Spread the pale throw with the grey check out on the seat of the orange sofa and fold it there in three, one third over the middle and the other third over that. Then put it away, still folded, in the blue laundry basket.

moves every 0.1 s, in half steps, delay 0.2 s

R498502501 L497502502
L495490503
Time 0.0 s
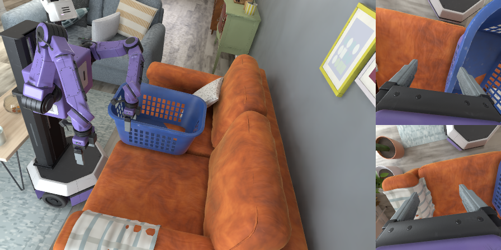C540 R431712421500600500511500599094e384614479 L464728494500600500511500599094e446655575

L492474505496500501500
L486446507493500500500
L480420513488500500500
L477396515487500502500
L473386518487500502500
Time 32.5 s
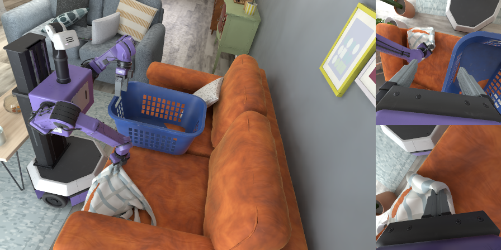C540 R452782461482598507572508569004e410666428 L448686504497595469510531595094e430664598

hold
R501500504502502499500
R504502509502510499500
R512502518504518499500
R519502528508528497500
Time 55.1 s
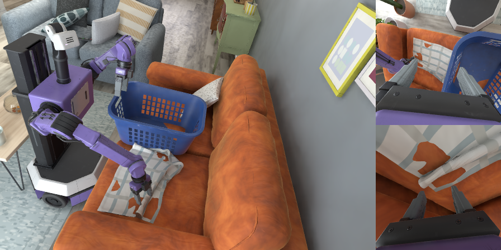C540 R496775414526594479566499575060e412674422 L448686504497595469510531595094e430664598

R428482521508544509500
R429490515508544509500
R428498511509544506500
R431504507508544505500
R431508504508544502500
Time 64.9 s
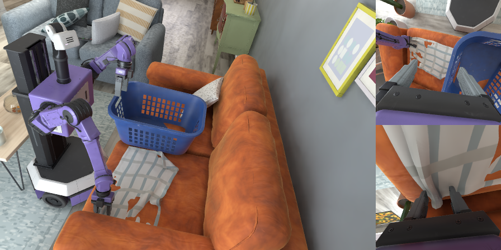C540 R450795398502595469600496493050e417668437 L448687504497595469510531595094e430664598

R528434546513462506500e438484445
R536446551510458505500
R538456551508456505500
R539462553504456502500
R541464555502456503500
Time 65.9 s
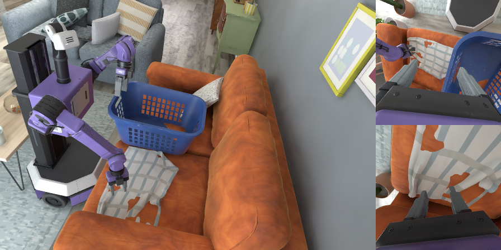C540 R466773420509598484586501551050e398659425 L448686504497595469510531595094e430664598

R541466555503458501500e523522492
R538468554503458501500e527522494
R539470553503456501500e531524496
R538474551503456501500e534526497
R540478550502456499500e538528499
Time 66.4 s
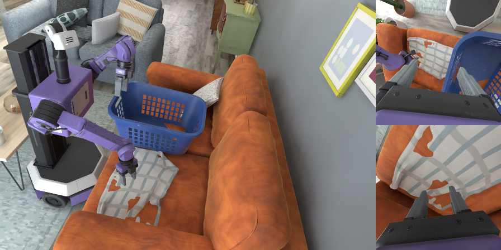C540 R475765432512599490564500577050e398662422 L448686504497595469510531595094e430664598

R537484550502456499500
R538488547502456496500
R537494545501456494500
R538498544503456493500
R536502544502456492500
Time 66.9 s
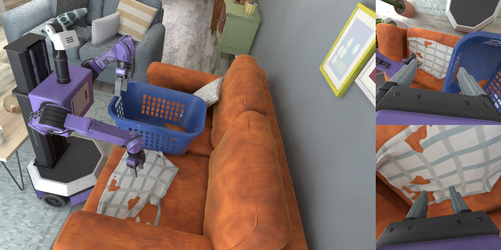C540 R485760443515599496534499594050e403665421 L448686504497595469510531595094e430664598

R536504541502458492500
R536506541502458492500e540542500
R536506541502458492500
R536506541502456492500
R535506542502456492500
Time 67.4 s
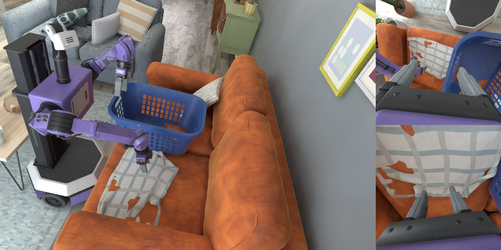C540 R494761452521598503500497600050e408670421 L448686504497595469510531595094e430664598

R535506542502456492500
R535506542502458492500
R535508542502458492500
R535506542502458492500
R533506540502456492500
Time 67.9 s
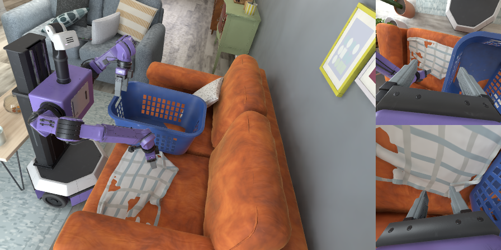C540 R502762461524596512467497594050e415677421 L448686504497595469510531595094e430664598

R533506540502456492500
R532506541502458492500
R532506541502460492500e541556523
R527506535502464492500
R520506527503472493500
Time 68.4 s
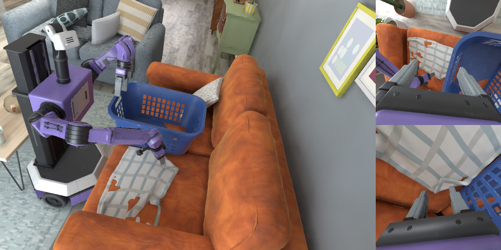C540 R510763471523595521437498578050e422685424 L448686504497595469510531595094e430664598

R511504517502482496500
R504500509501490497500
R499500503
hold
hold
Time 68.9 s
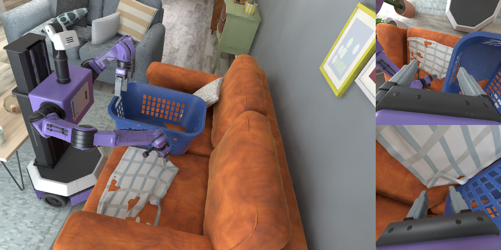C540 R515764475522594526425500566050e426691426 L448686504497595469510531595094e430664598

hold
R503516508500500500540
R510532515498500501500
R516556525495500503500
R521570529495502503500
R523580535495500503500
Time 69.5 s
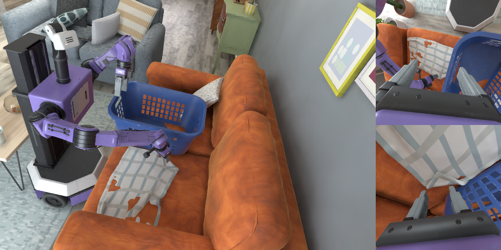C540 R516767477522594525424500566050e427692428 L448686504497595469510531595094e430664598

R523580535495500503500
R518568531495500503500
R511552524
R504530514
R501514504497500499500
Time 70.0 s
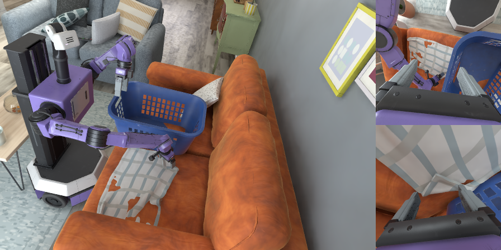C540 R522784484518596522425499566090e435703441 L448687504497595469510531595094e430664598

R498502501
hold
hold
hold
hold
R496500498
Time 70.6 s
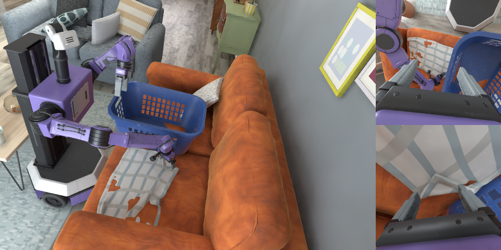C540 R522786485518596520425500566090e436706444 L448686504497595469510531595094e430664598

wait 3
R491510497495500503500
R488520496491500508500
R482536495486500512500
R482546495483500514500
R483548497488500510500
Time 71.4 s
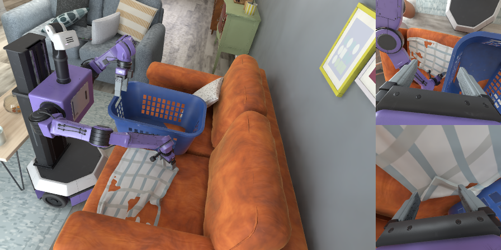C540 R522789485515597517425500566090e437707446 L448686504497595469510531595094e430664598

R487540499493500507500
R492526498
hold
hold
hold
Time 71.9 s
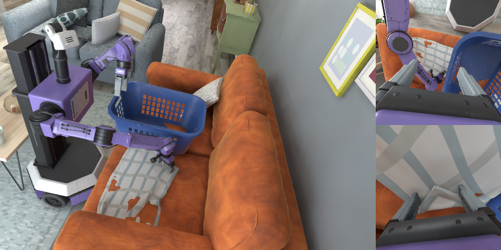C540 R520796484509599510425500566090e438713453 L448686504497595469510531595094e430664598

R492502498
R492494498
hold
R492494498
R493496500
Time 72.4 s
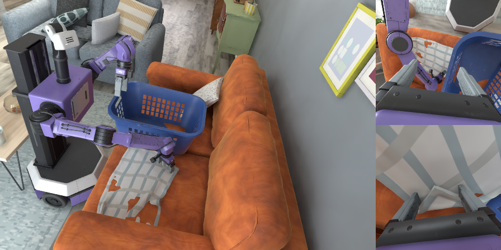C540 R520796484509599510425500566090e438712453 L448687504497595469510531595094e430664598

hold
hold
R493500500500500500492
hold
R493498500499500498492
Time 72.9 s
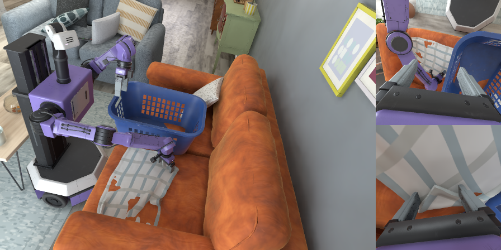C540 R520795484508599510425499566090e438712453 L448686504497595469510531595094e430664598

R494498499499500498492
R493498497499500498492
R492500498500500500492
R492500498500500500492
R493500500500500500492
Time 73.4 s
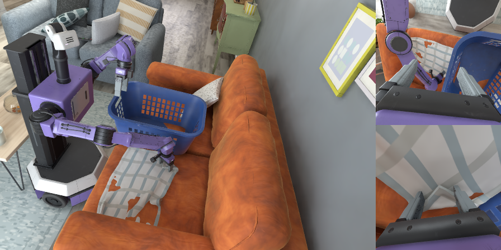C540 R520795484509599510425500566066e438712453 L448686504497595469510531595094e430664598

R493500500500500500492
R493500500500500500492
R493500500502500499492
R494500499502500499492
R494500499500500500492
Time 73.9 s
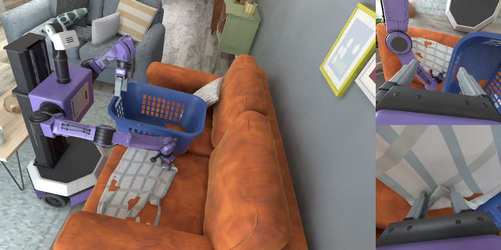C540 R520795484509599510425500566045e438712452 L448686504497595469510531595094e430664598

R494500499500500500492
R493500500500500500492
R493498500499500498492
R493498500499500498492
R493498500500500500492
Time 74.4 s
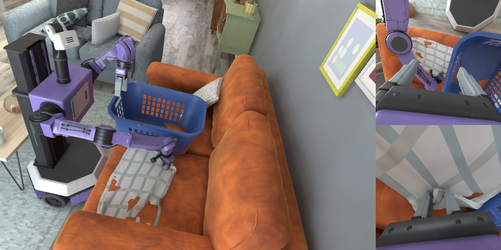C540 R520795484509599511425499566026e438712452 L448686504497595469510531595094e430664598

R494500499500500500492
R494500499500500500492
R493500500500500500494
hold
R493500500500500500497
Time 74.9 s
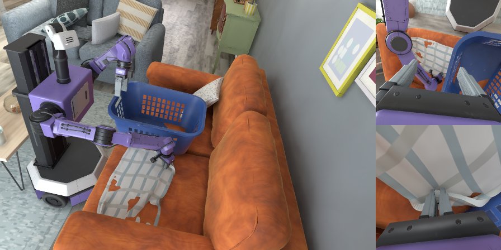C540 R520795484509599511425500566007e438712453 L448686504497595469510531595094e430664598

hold
hold
hold
R498490504504500495497
R504478509511498491500
R513462520520494482500e496502476
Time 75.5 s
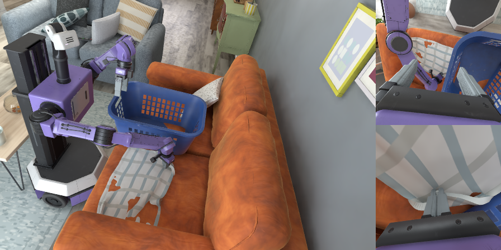C540 R520795484508599511425499566004e438712453 L448686504497595469510531595094e430664598

R519452528526492478500e496506469
R527450535531490475500e494512473
R531458540535488473500
R536472544535488473500
R537486545536488474500
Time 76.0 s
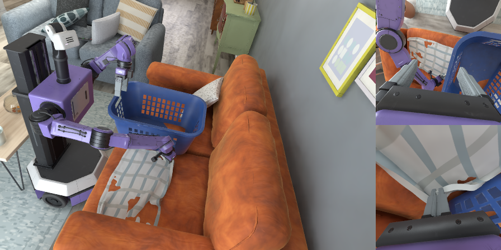C540 R525787490521594528421499562004e437709445 L448687504497595469510531595094e430664598

R538500547536490474500
R534512545536492474500
R527516537529496479500
R518516527522498483500
R505510516
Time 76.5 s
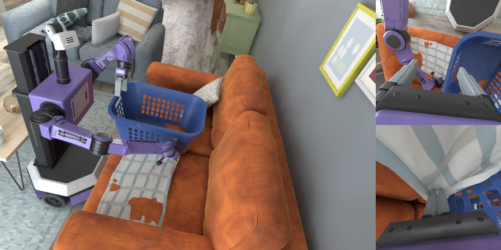C540 R535785500535577553417499555004e437718444 L448686504497595469510531595094e430664598

hold
R494500502
hold
hold
hold
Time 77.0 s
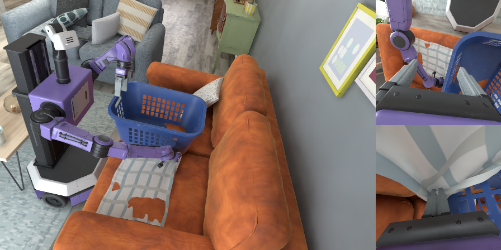C540 R537787502539571559416500555004e436724446 L448686504497595469510531595094e430664598

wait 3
R491498501500500500540
R491498501502500499540
R491498501502500499540
R493498500500500500515
hold
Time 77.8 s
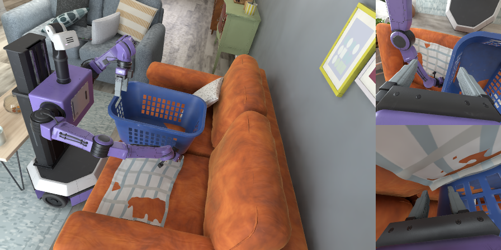C540 R537787503539571559416500555044e436724446 L448686504497595469510531595094e430664598

hold
hold
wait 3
R490492495
R483480485496500501500
R470462469491498504500
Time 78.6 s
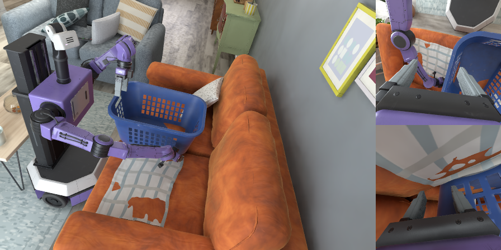C540 R537787503538571559416499555060e437724446 L448686504497595469510531595094e430664598

R455446453484496508500
R438436442479494511500
R420434436474490515500e479430442
R407436432470486517500
R402438430470482517500
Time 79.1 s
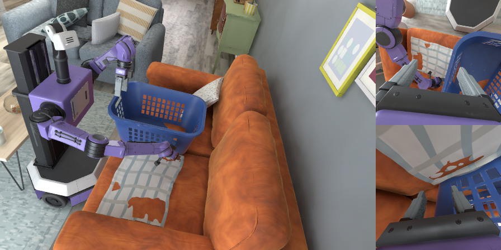C540 R529777494534578553415501553060e434713436 L448687504497595469510531594094e430665598

R411446437472482516500
R427458450478484514500
R449472466483490511500
R471488481
hold
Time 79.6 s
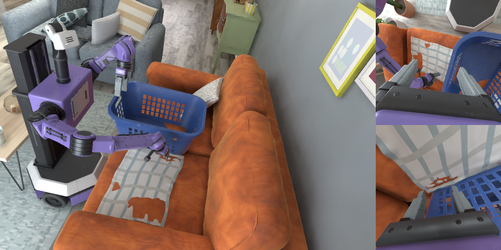C540 R511765481520590539409501543060e425697422 L448686504497595469510531594094e431664598

hold
hold
hold
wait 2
R497500502
hold
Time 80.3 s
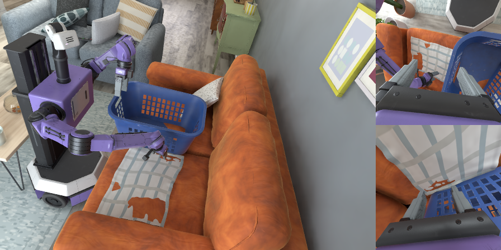C540 R509764479517591537409500541060e424694421 L448686504497595469510531595094e431664598

hold
hold
R482506505503496501492
R465510513504492499500
R440518522508486497500
R421524533509480496500e482520469
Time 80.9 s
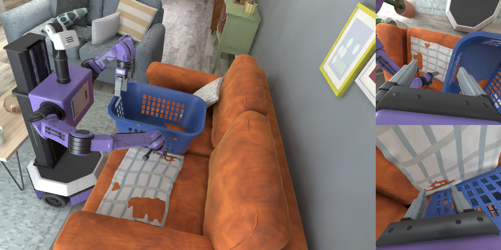C540 R508764480517591537409500541052e424694421 L448686504497595469510531595094e431664598

R406532540509478496500e481524467
R404536546509478496500e484526472
R407538551509480496500e489524479
R411540554509480496500e497526488
R417544556508484495500
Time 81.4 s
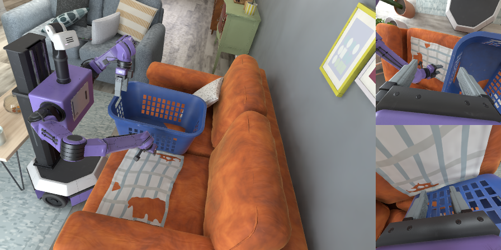C540 R492770487513588545404500528052e418696413 L448687504497595469510531595094e430664598

R424546559507486496500
R431544559506490494500
R437542558504490495500
R447536547504492495500
R461528535
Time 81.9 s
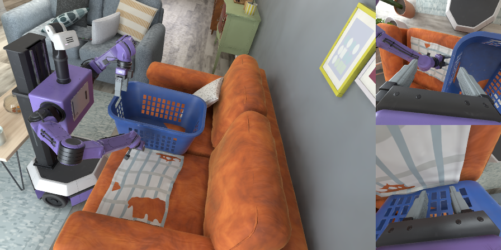C540 R475779500511585552401503516052e417699412 L448686504497595469510531595094e430664598

R477516520
hold
hold
hold
R498508511e513520508
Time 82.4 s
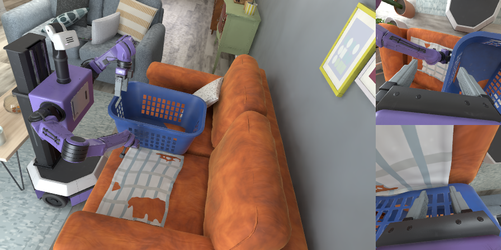C540 R467785507511584554401505513052e420698415 L448686504497595469510531595094e430664598

R501518523501500497500
R501532538
R503540546499500496500
R502544539
R500542529
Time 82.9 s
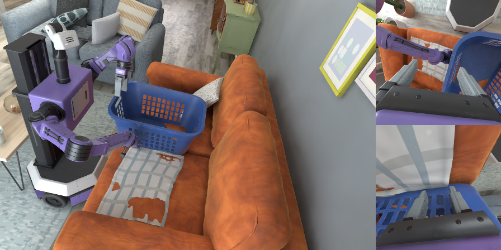C540 R468788512512583554401506513052e423700417 L448686504497595469510531595094e431664598

R498536516
R497530507
R497520502
hold
hold
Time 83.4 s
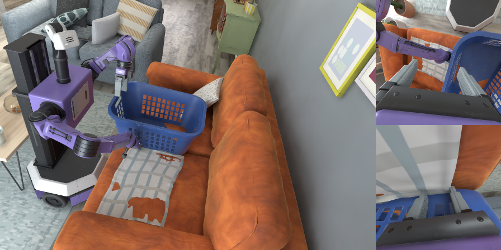C540 R468796517512584554401506513052e428702425 L448686504497595469510531595094e431664598

hold
R497506499
R497508499
hold
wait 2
R496506501
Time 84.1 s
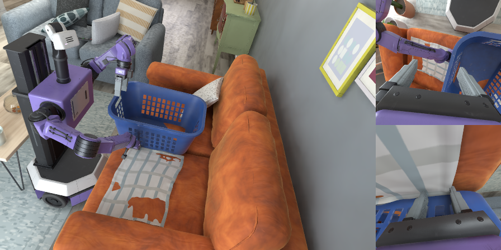C540 R468797516512583554401506513052e428703425 L448686504497595469510531595094e431664598

R496504501
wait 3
R497504499500500500492
hold
R500504500499500498492
hold
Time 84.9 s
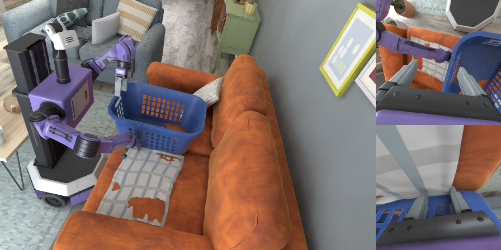C540 R468797516512583554401506513043e428703425 L448686504497595469510531595094e431664598

R498504501499500498492
hold
R498504501500500500492
hold
R498504501499500498492
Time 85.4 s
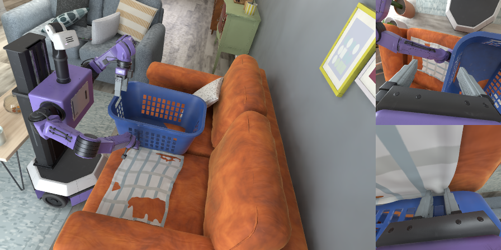C540 R468797516512583554401506513028e428703425 L448686504497595469510531595094e431664598

hold
R498504501499500498495
hold
R498504501500500500497
hold
